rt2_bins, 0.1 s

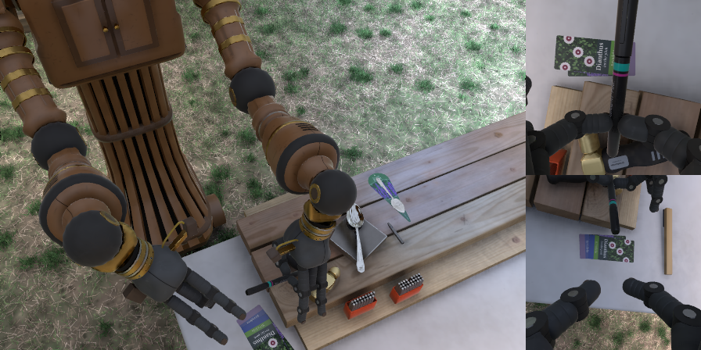R 737 -16 967, 20 52 -83, 91 21 35, 19, tips 0 -21 144, 23 101 131, 0 16 146, -23 101 131. L 738 147 876, 7 -34 -94, -99 -13 -3, 3, tips 0 13 128, 23 -79 145, 0 -8 130, -23 -84 143. Camera 1084 -63 1713, -56 26 -79, 41 91 0

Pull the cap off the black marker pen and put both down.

0 128 131 126 128 128 128 206 128 128 128 128 129 128 128 128 128 128 129 128 130 117 128 126 127 122 255 128 128 128 128 128 128 128 128 128 128 128 128
